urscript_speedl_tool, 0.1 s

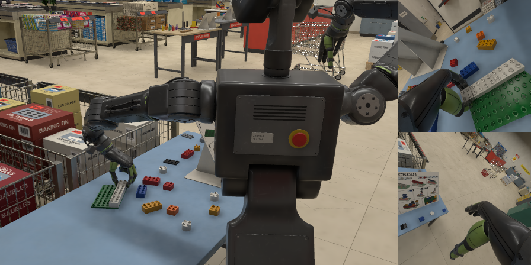R 449 253 1410, 0 100 0, 2 0 100, 96, tips 15 -12 123, 21 106 124, 4 106 125, -13 107 122, -28 104 102. L -273 721 1370, 0 100 0, -100 0 4, 26, tips 16 -25 124, 23 -66 125, 7 -66 125, -10 -42 56, -22 -42 51. Base. Camera 748, 1 35 94, 100 -2 0

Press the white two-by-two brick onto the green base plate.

speedl(in_tool([-0.003, -0.002, 0.000, 0.00, 0.00, 0.00]), a=5) # right
rq_move(0) # right
set_thumb([0.000, 0.000, 0.000]) # right
set_index([0.000, 0.000, 0.000]) # right
set_middle([0.000, 0.000, 0.000]) # right
set_ring([0.000, 0.000, 0.000]) # right
set_little([0.000, 0.000, 0.000]) # right
speedl(in_tool([0.001, -0.005, -0.008, 0.00, 0.00, 0.00]), a=5) # left
rq_move(227) # left
set_thumb([-0.010, 0.037, 0.016]) # left
set_index([0.005, -0.018, 0.005]) # left
set_middle([0.001, -0.017, 0.007]) # left
set_ring([0.004, -0.011, -0.007]) # left
set_little([0.000, 0.000, 0.000]) # left
set_base([0.000, 0.000, 0.00])
